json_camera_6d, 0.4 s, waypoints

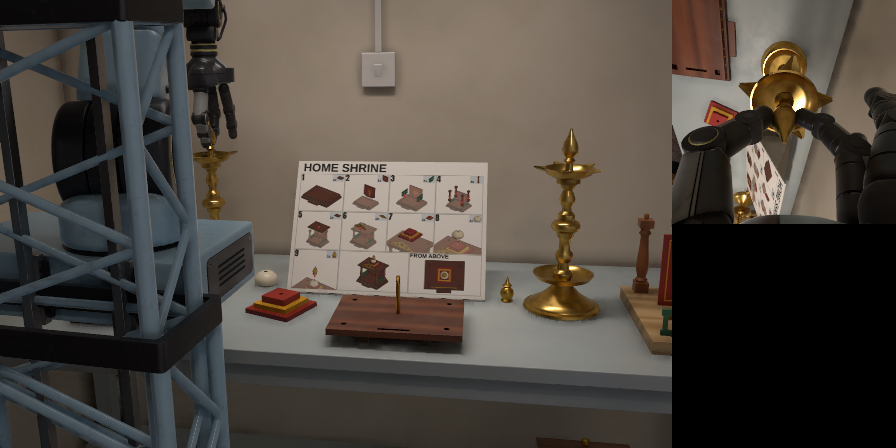R -288 -199 1613, 2 97 25, 12 -25 96, 21, tips 0 -23 175, 30 95 176, 0 21 177, -30 95 176. Camera 521, -2 -97 -25
{"arm": {"position": [-0.288, -0.199, 1.613], "rotation": [-0.993, -0.012, 0.117, 0.116, -0.247, 0.962], "gripper": 0.021, "thumb": [0.000, -0.023, 0.175], "index": [0.030, 0.095, 0.176], "middle": [0.000, 0.021, 0.177], "ring": [-0.030, 0.095, 0.176]}}

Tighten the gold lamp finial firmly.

{"arm": {"position": [-0.288, -0.199, 1.613], "rotation": [-0.977, -0.032, 0.213, 0.214, -0.244, 0.946], "gripper": 0.007, "thumb": [0.000, 0.003, 0.163], "index": [0.030, 0.095, 0.176], "middle": [0.000, -0.021, 0.155], "ring": [-0.030, 0.095, 0.176]}}
